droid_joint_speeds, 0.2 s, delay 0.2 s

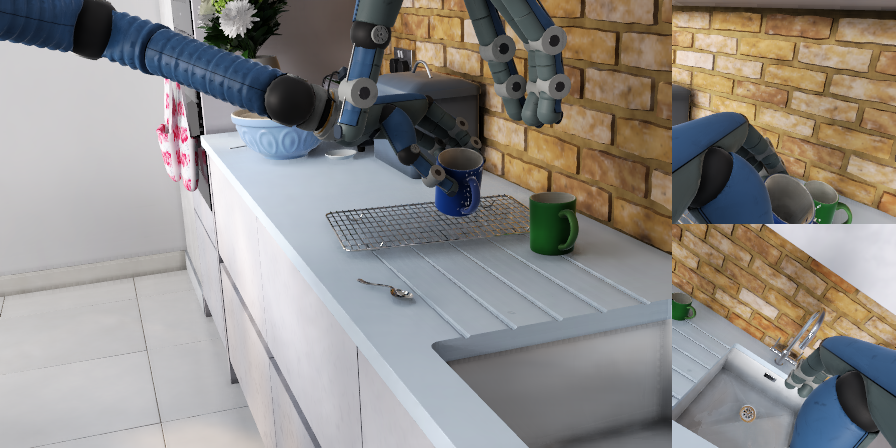R joints 156 2 -2 115 6 -4 -9, 685 -284 358, 0 0 -100, 100 0 0, 154, tips 26 -17 196, 37 167 198, 7 168 200, -22 168 194. L joints 73 41 86 86 5 47 -41, 943 248 157, 59 -42 -69, -74 -63 -24, 70, tips 25 -26 198, 37 -121 200, 7 -123 200, -22 -117 193. Torso joints 452. Camera 360 -1053 496, 26 92 -29, 96 -28 -6

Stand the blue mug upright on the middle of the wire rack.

[-0.01, 0.01, 0.00, 0.00, 0.00, 0.02, 0.00, 0.00, 0.000, 0.000, 0.000, 0.000, 0.000, 0.000, 0.000, 0.000, 0.000, 0.000, 0.000, 0.000, -0.14, 0.23, 0.16, -0.28, 0.08, -0.57, 0.26, 0.64, 0.007, -0.004, -0.001, 0.000, 0.000, 0.000, 0.000, 0.000, 0.000, 0.000, 0.000, 0.000, 0.007]
